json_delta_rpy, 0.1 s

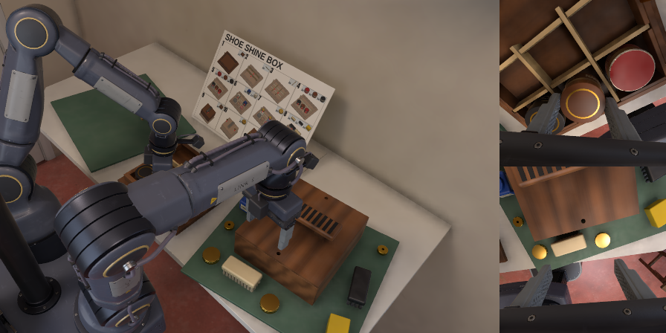R 333 -334 1124, 0 0 -100, -10 -100 0, 80. L 355 40 959, -10 9 -99, -65 -76 0, 57. Base. Camera -108 -627 1825, 55 44 -71, 66 -75 5

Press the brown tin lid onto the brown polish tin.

{"right": {"position": {"x": -0.3, "y": 0.0, "z": 0.1}}, "left": {"position": {"x": 0.0, "y": 0.1, "z": -0.8}, "rotation": {"roll": -1.3, "pitch": -1.8, "yaw": 0.0}, "grip": 0.43}}
